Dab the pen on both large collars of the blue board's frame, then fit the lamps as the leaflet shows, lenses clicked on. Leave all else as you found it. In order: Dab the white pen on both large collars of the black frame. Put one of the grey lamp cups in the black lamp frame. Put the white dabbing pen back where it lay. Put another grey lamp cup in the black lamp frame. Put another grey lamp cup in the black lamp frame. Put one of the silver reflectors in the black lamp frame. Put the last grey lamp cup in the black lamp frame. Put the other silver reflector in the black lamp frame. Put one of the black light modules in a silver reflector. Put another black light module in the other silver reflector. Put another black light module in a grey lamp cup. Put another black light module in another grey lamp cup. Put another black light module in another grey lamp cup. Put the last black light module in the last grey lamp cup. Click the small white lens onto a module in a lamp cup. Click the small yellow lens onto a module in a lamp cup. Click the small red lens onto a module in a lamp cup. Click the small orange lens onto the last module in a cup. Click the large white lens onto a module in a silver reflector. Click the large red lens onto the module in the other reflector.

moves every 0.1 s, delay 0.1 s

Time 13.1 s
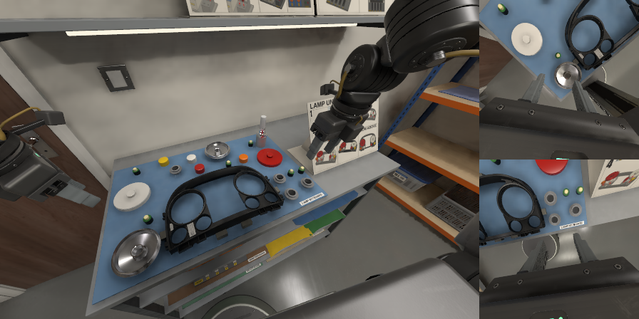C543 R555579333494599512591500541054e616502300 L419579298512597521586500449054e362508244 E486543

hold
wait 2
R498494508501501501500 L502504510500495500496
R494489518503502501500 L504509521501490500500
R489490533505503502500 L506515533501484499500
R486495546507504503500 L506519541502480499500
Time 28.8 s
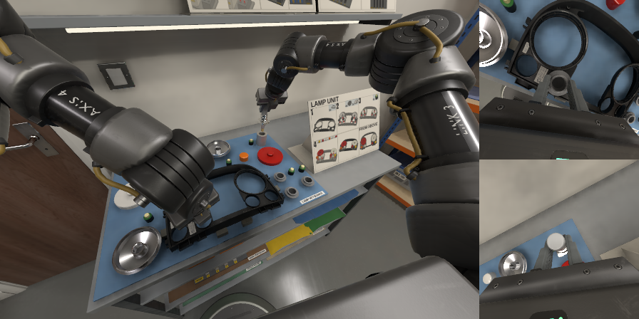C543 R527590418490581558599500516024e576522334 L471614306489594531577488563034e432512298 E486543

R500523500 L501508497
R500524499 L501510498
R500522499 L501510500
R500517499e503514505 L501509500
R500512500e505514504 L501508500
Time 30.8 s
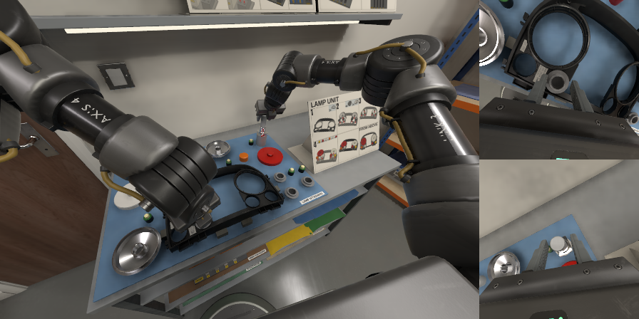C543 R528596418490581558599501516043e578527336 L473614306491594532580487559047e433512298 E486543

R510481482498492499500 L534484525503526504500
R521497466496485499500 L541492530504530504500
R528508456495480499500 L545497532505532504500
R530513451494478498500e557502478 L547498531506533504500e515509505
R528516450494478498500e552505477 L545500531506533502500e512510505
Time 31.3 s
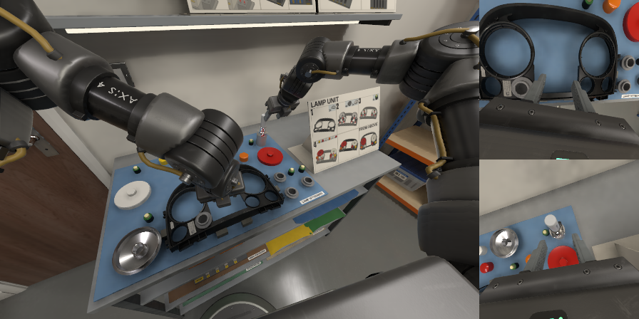C543 R537594401478584549591500541049e598524328 L493609321503592540599492511050e439514298 E486543

R527517450494478497500e547507477 L544501531507533501500
R527518451494478497500 L544502532507533500500
R528520450495478496500 L545502532507533500500
R528520450495478496500 L546503532507533499500
R528521450495478496500 L546504532507533499500
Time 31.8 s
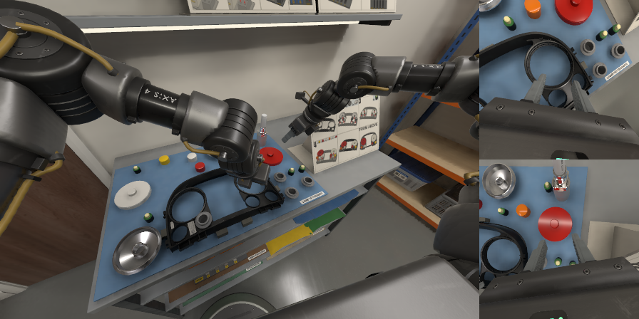C543 R551603376468590531570499572049e621530316 L516610337526587541588496453050e443522302 E486543

R527522451495478496500 L545506532506533498500
R526524452496479495500 L544507531506532497500e512524507
R525526455497480495500 L543510531505531496500e516526506
R522527461497482496500e520521483 L539513527505528496500e520528506
R515525474498488497500e513521491 L527517519504520496500
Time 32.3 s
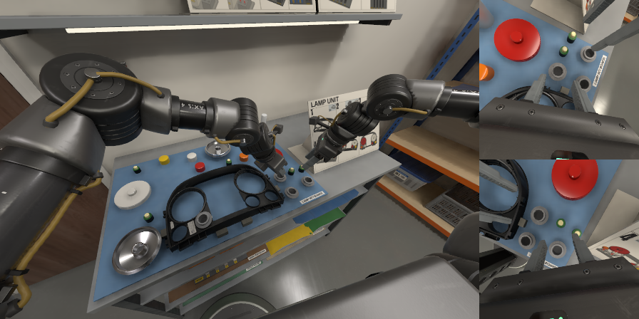C543 R564614354467593515540500592049e635539306 L538614353548583528551500414050e452535306 E486543

R508523486499494498500e507519497 L516519511502512497500
R502515495e501512501 L506515505
R500507498 L501509501
R499502499
hold
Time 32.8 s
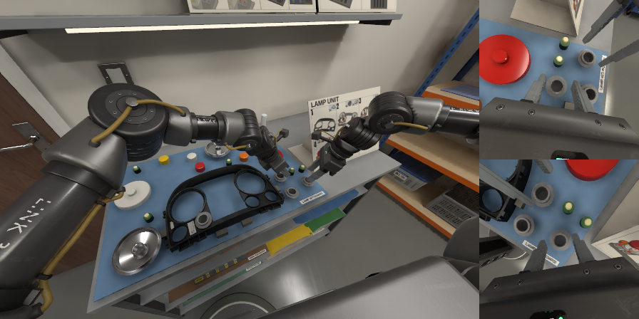C543 R567621350468594512535500594049e637544305 L542621356553581524542500409050e455542307 E486543

R500500500 L500500500500500500500
hold
hold
R499505500 L499505499
R499511499 L499511499
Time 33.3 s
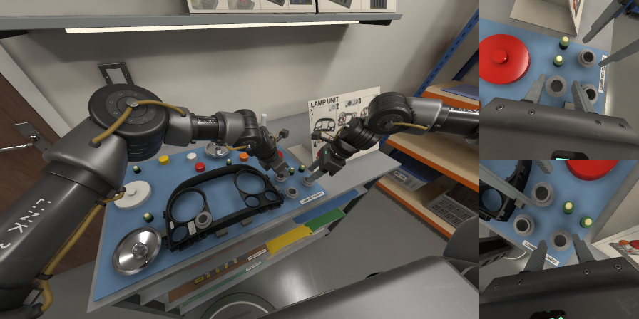C543 R566622350468594512535500594049e637545305 L542621356553581524542500409050e455542307 E486543

R499515499 L499516499
R499516500 L499516500
R500511500 L499512500
R500506500 L500507500
hold
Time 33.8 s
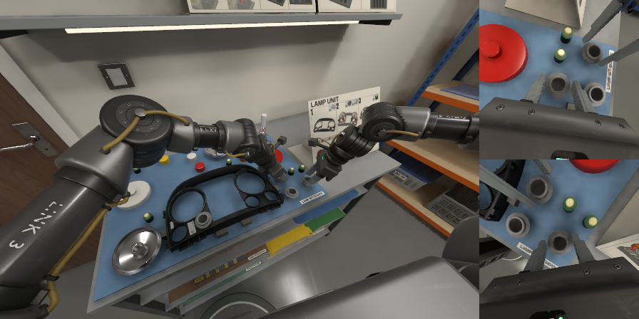C543 R566628350468594512535500594049e636547306 L542628356553581524542500409050e455547308 E486543

hold
hold
R500500500500500500460 L499500500500500500460
R500501500500500500460 L499500500500500500460
R500501500500500500460 L499500500500500500460
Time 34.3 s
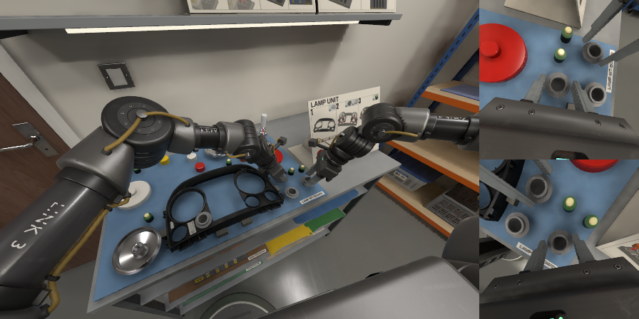C543 R566629350468594512535500594040e636547306 L542628356553581524542500409044e455547308 E486543

R500500500500500500460 L500500500500500500460
L500500500500500500490
L500500499500500500490
L500500499500500500490
hold
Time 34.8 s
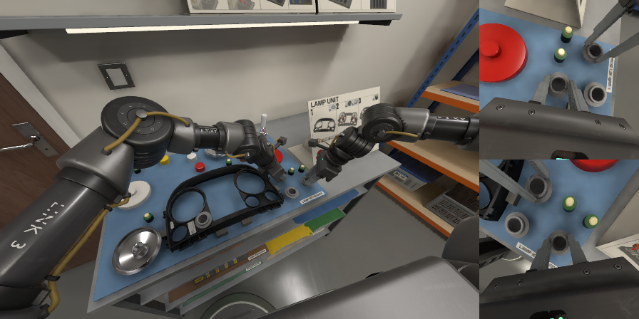C543 R566629350468594512535500594034e636547306 L542628355553581524542500409034e455547308 E486543

hold
R499500499 L500500500
hold
hold
R500500500
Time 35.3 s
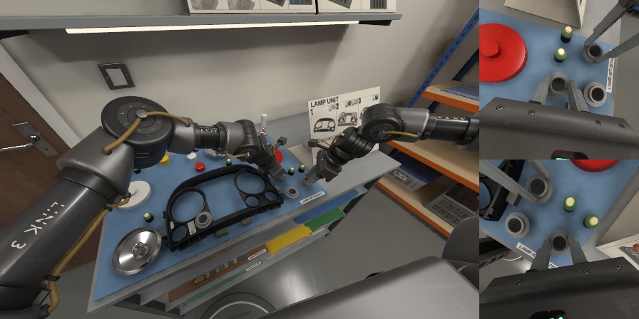C543 R566629350468594512535500594034e636547306 L542628356553581524542500409034e455547308 E486543

hold
R500499500 L500499500
R500494500 L500494500
R499488500 L498487499
R496484497499500501500 L491474494501502500500
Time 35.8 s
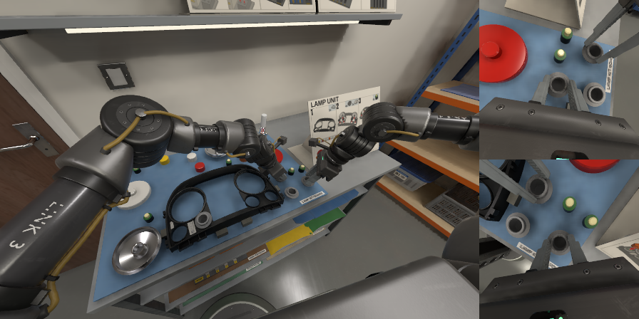C543 R566627350468594512535500594034e636547305 L542626355553581524542500409034e454545307 E486543

R490482495 L481464487502504499500
R484484492498500502500 L467466478502506498500
R479488490498500503500 L455475470502507498500
R476491489498500504500 L449483467503509497500e438475493
R475492488498500505500 L448487465503509497500e438481490
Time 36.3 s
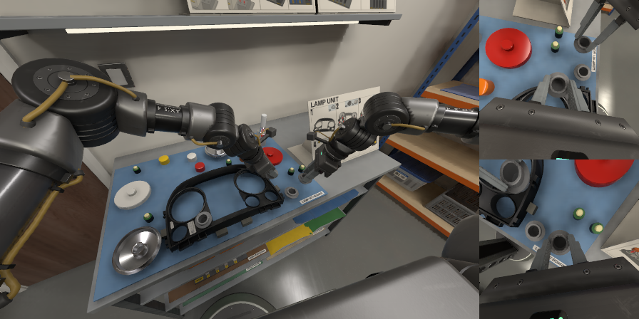C543 R558620346464593510536504593034e635544307 L525612344558578523532504405034e432531306 E486543

R476493488498500505500 L448490464502509497500
R476494488498500505500e493494506 L448492464502509498500
R476495488498500504500 L448494465502510497500
R476495488498500504500 L447496465502510497500
R475495488498500505500 L446497464502509497500e439501472
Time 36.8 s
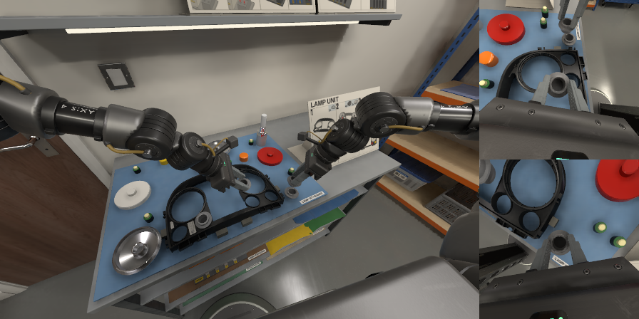C543 R546617340457590507535510593034e631542311 L498608326565574517517507402034e400527297 E486543

R475496488498500505500 L447498464502509497500e441502468
R476497488498500505500 L447499464502509497500e441506464
R477498488498500504500 L447500464502510496500e442510459
R477499489498499504500 L446503465501510496500e445512455
R479500490499499504500 L447505465501509496500e448516451
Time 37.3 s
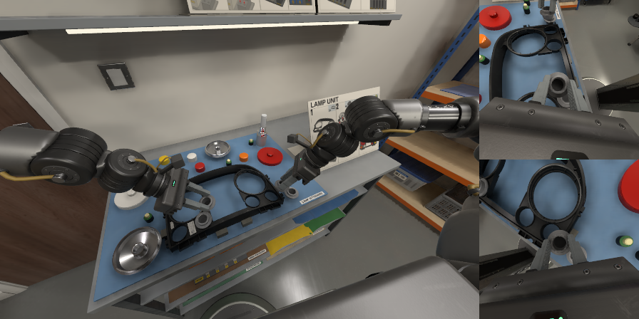C543 R534616334450587503534516593034e627541315 L471607308571569509502511401034e370530278 E486543

R485502492499500503500 L451508467501509497500e452526451
R491504495 L457512470501508497500
R496504498500500501500 L473518480500506498500
R498503500 L489522491
L499517499
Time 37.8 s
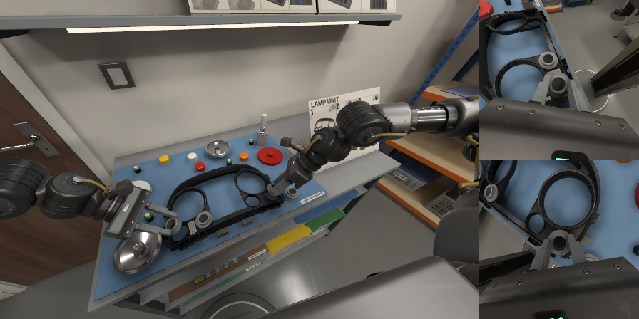C543 R529617332448585503533517593034e625542318 L455614296575566502492512401034e355541261 E486543

L501509501
L500503500
hold
hold
hold
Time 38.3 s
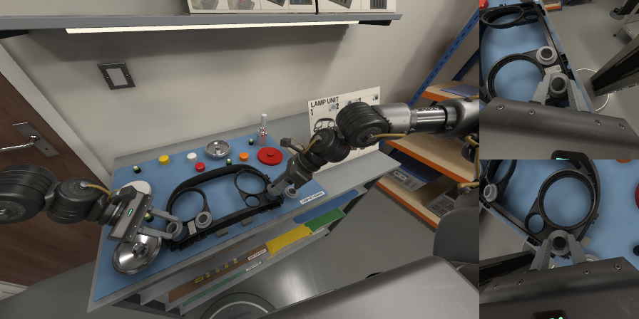C543 R529617332447585503533517593034e625542318 L455616296575566502492512401034e355543262 E486543

R501500500
hold
hold
hold
hold
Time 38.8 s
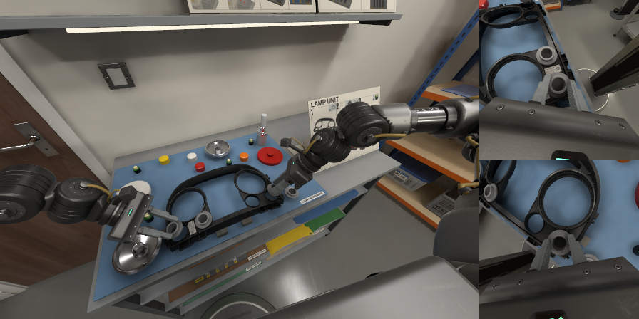C543 R529617332447585503533518593034e625542318 L455616296575566502492512401034e355543262 E486543

R500504499 L502504500
R499508498 L503508500
R498510497 L503510500e498513503
R498510498 L502509501e498515502
R498509499 L501509501e499512502
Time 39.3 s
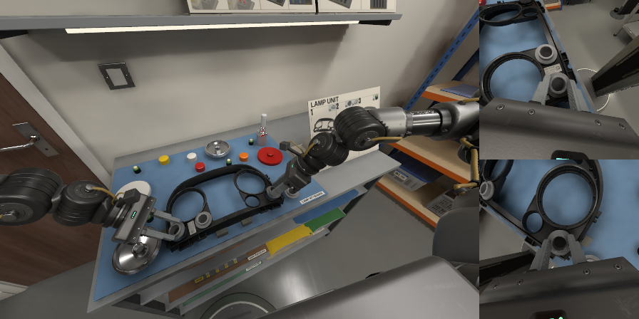C543 R529621331448585503533518593034e624544319 L456620296575566502492512401034e355548263 E486543

R498507499 L502507500e500505503
R499505499 L502505500
R500503500500500500515 L501503500500500500514
R500502500500500500511 L500502500500500500510
hold
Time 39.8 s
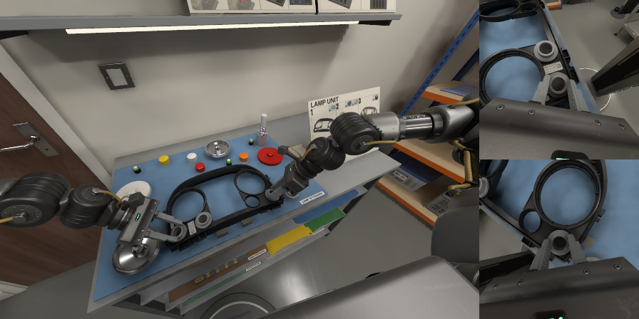C543 R528623331448585503533518593037e623546320 L456623296575566502492512401044e355549264 E486543

hold
hold
hold
hold
L500500500
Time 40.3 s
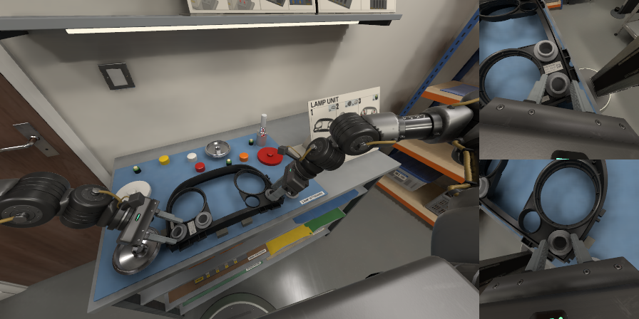C543 R528623331447585503533518593045e623546320 L456623296575566502492512401044e355549264 E486543

hold
hold
R502490501 L498490499
R507481502500499499505 L493481497500500501500
R518481505502495495500 L477481491499500507500
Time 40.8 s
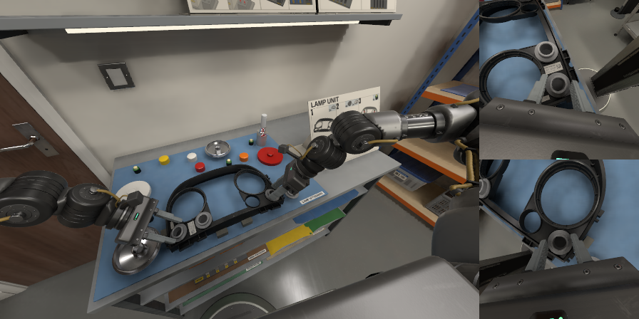C543 R529620331448585502533517593046e624544318 L455619296575566502492512401044e354547262 E486543

R530489507505489491500 L461488485498500515500
R536498509507486488500e506488491 L452497482496500520500e497467478
R536505509507485488500e504491493 L450503483494500522500
R529509508506488490500 L460509486494499518500e501485492
R520510506505491493500 L472511490496499513500e500501498
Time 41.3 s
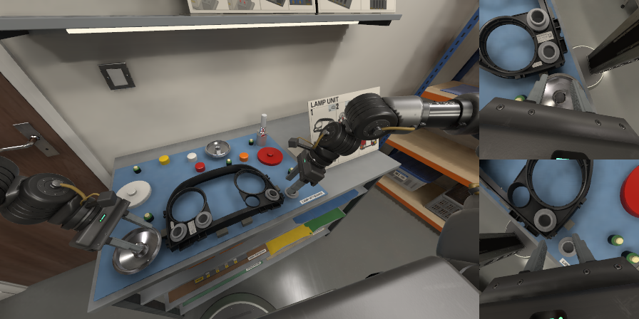C543 R545619335463593502514503599050e627539314 L434617289552585497490503400044e352534252 E486543

R510508503503495496500 L485510495498500507500e500506502
R503505500 L494506498
R501503500
L501501500
R500500500
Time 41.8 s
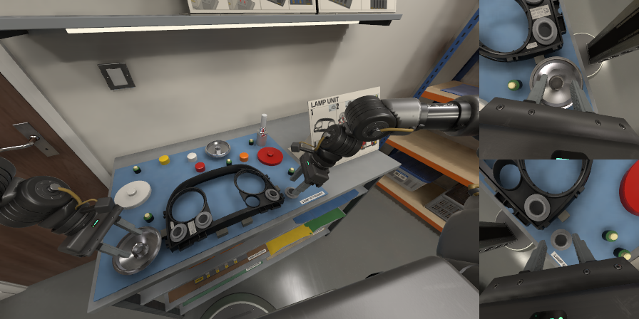C543 R548621336466594503510500600050e628540314 L430620287547588496490500400044e352536253 E486543

hold
hold
hold
hold
hold
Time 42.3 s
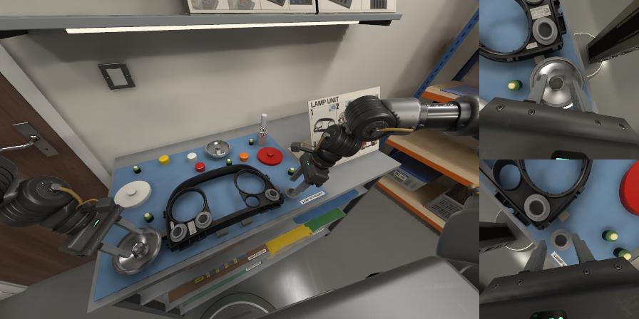C543 R548621336466594503510500600050e628540314 L430620287547588496490500400044e352536253 E486543

hold
R499506500 L500508499
R498512501 L500515499
R498516501 L500521499
R499516501 L500521500
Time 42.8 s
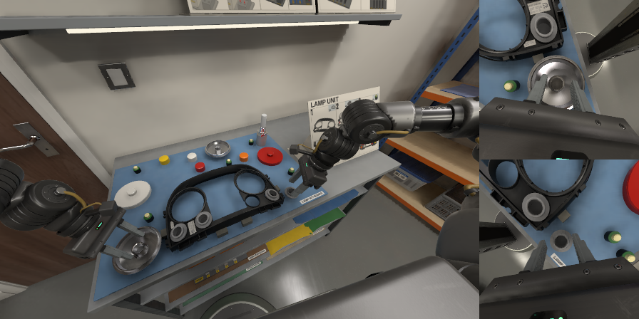C543 R547625336466594503510500600050e627542316 L430625287547588496490500400044e352540254 E486543

R500512500 L500515500
R500506500 L500507500
hold
hold
R500500500500500500460 L499500500500500500460
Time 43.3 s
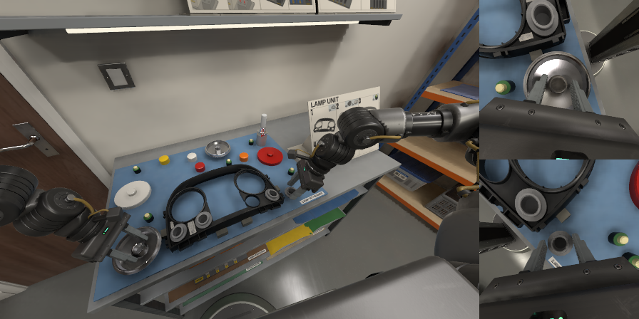C543 R547628336466594503510500600050e626544316 L430629287547588496490500400044e352542256 E486543

R501500500500500500460 L499501500500500500460
R501500500500500500460 L500501500500500500460
R500500499500500500462 L500500500500500500462
hold
L500500500
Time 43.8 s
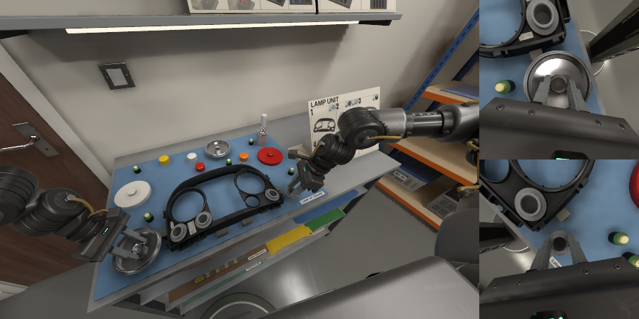C543 R547629336466594503510500600034e627544316 L430630287547588496490500400032e352542256 E486543

R500500500
hold
hold
hold
hold
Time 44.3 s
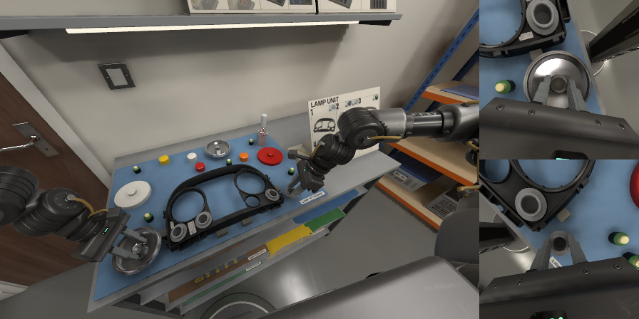C543 R547629336466594503510500600034e627544316 L430630287547588496490500400032e352543256 E486543

R500494500 L500494499
R500486500 L501486500
R496472498500499500500 L504471504500498500500
R489462496500498501500 L508461510500495499500e505475496
R475462490500495502500 L519463523500489496500e509478505
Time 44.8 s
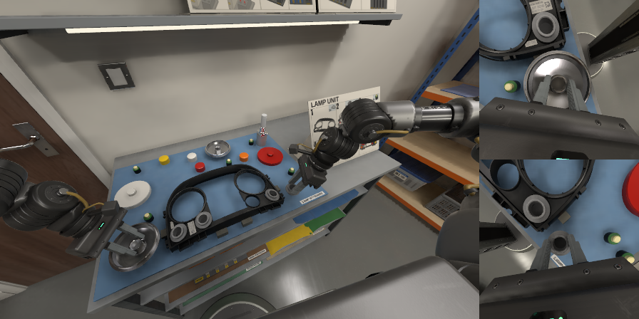C543 R545619336465594503509500600034e626539315 L431620289547588498494501400032e352536254 E486543

R461471485499492504500 L530475537500483494500
R450483482498489505500e469483520 L536488546500480493500
R447492482497489506500e465487522 L537497548501479492500
R449498481498489506500 L536503546502479492500
R454501482498490505500 L533506540502481493500
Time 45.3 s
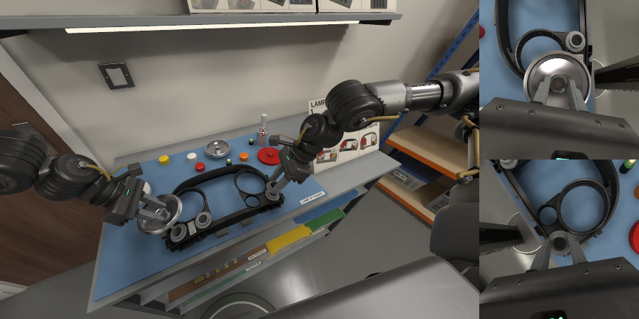C543 R522610327458591494491503600034e611531324 L448613310555582515526500404032e361535267 E486543

R465505486499493504500 L526508531502485495500
R476508491499495503500 L518510521502490497500
R488508495 L509509511501494499500
R496505498 L504506504
hold
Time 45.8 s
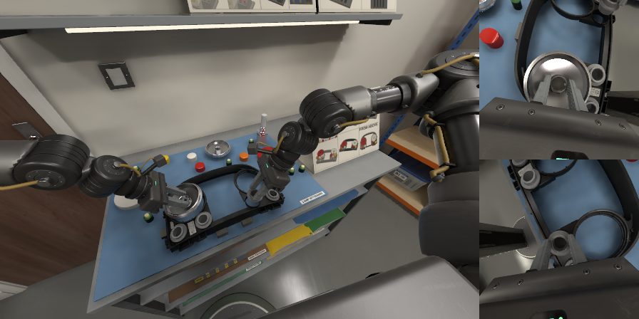C543 R511613322455589489483504599034e602533330 L457617320555579525542500409032e366540276 E486543

hold
R500500500
hold
hold
R499504500 L500506500e501503502
